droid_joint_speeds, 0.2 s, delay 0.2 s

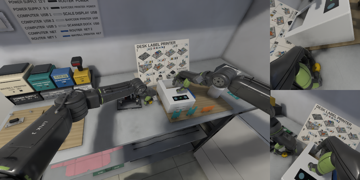R joints 71 63 -73 101 77 -38 22, 563 -229 971, 15 31 -94, 91 32 26, 17, tips 15 24 124, 15 69 125, 6 43 74, -10 41 67, -21 39 60. L joints 73 3 -91 59 67 -43 16, 580 -99 818, 0 0 -100, -70 72 0, 13, tips 17 -24 107, 18 -61 108, 6 -44 67, -10 -41 59, -21 -40 54. Torso joints 407. Base. Head 0 44. Camera 106 -2 1380, 72 0 -69, 0 -100 0

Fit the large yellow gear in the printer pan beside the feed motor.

[0.00, 0.00, 0.00, 0.00, 0.00, 0.00, 0.01, 0.83, 0.000, 0.000, 0.000, 0.000, 0.000, 0.000, 0.000, 0.000, 0.000, 0.000, 0.000, 0.000, 0.000, 0.000, 0.000, 0.11, 0.14, 0.08, 0.28, -0.02, -0.10, 0.10, 1.00, 0.000, 0.000, 0.000, 0.000, 0.000, 0.000, 0.000, 0.000, 0.000, 0.000, 0.000, 0.000, -0.001, -0.005, -0.006, 0.000, 0.000, 0.000, 0.00, 0.00, 0.00]
